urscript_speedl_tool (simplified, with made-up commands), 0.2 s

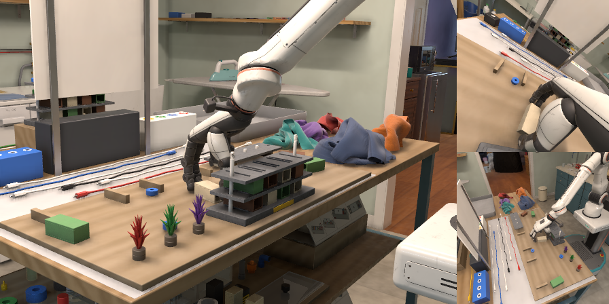R -33 346 1126, 2 100 -2, -63 2 78, 85, tips 21 14 177, 34 120 178, 9 120 178, -14 57 94, -30 56 85. Base. Camera 1233, 1 23 97, 100 -3 0

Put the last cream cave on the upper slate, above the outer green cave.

speedl(in_tool([-0.001, 0.003, 0.002, 0.00, 0.00, 0.00]), a=5)
rq_move(120)
set_thumb([-0.001, 0.042, 0.000])
set_index([0.001, -0.042, 0.000])
set_middle([0.000, -0.041, 0.000])
set_ring([0.000, 0.000, 0.000])
set_little([0.000, 0.000, 0.000])
set_base([0.000, 0.000, 0.00])
